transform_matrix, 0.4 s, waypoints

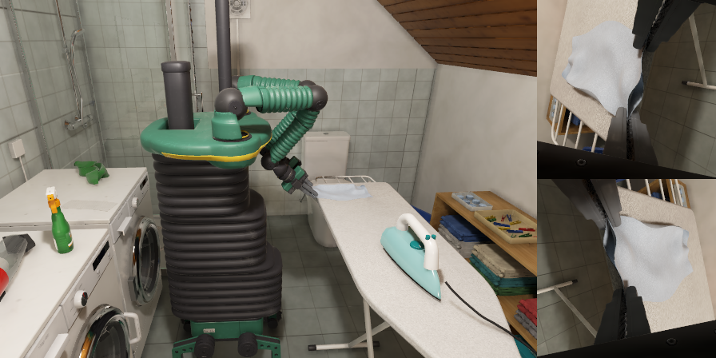R 395 17 893, 75 15 -64, 65 1 76, 5. L 392 118 895, 76 -12 -64, -64 -2 -76, 4. Base. Camera 123 -1332 1524, 5 92 -38, 100 -5 0
right matrix: -0.126 0.651 0.749 0.395 0.988 0.014 0.153 0.017 0.089 0.759 -0.645 0.893; gripper: 0.005
left matrix: -0.080 -0.644 0.761 0.392 -0.992 -0.019 -0.121 0.118 0.092 -0.765 -0.638 0.895; gripper: 0.004
base: 0.000 0.000 0.000

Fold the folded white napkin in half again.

right matrix: -0.133 0.648 0.750 0.392 0.987 0.018 0.160 0.017 0.090 0.761 -0.642 0.890
left matrix: -0.081 -0.640 0.764 0.389 -0.993 -0.018 -0.120 0.117 0.091 -0.768 -0.634 0.892; gripper: 0.005
